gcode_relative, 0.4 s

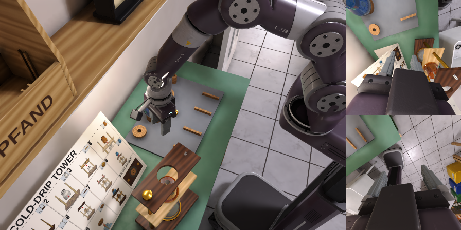R 336 -241 334, 0 0 -100, 0 -100 0, 94. L 396 404 262, -1 1 -100, -98 18 1, 44. Base. Camera 35 754 959, 41 -46 -79, -74 -67 1

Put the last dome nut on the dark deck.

T2 G91 G1 X31.3 Y-74.0 Z-47.9
